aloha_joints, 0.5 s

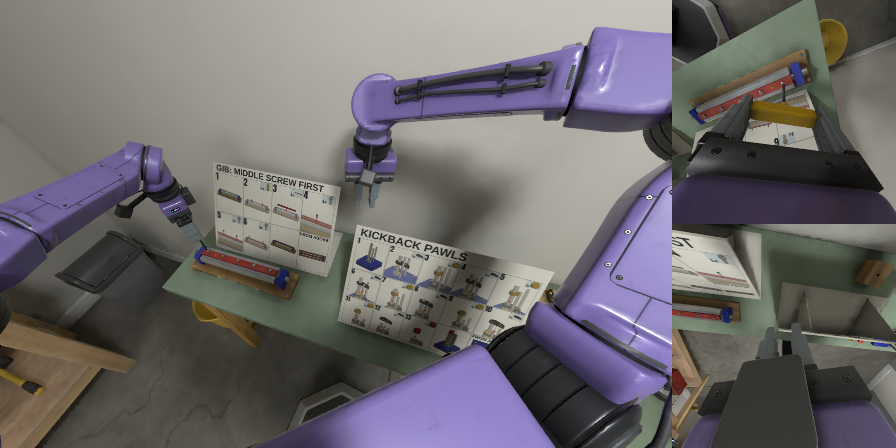R joints 159 33 28 109 -16 -84 79, 460 -220 324, 0 0 -100, -33 -94 0, 22. L joints 106 23 61 57 86 95 108, 646 211 197, 0 1 -100, 95 33 0, 83. Torso joints 840. Base. Camera 123 -27 692, 61 -22 -76, -35 -94 0
[1.842, 0.408, 1.057, 0.992, 1.494, 1.666, 1.879, 0.88, 2.774, 0.576, 0.489, 1.894, -0.282, -1.471, 1.378, 0.24, 0.840, 0.000, 0.000, 0.000]

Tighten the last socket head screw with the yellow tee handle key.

[1.826, 0.409, 1.059, 0.992, 1.493, 1.649, 1.888, 0.78, 2.772, 0.576, 0.489, 1.893, -0.282, -1.471, 1.378, 0.24, 0.840, 0.000, 0.000, 0.000]
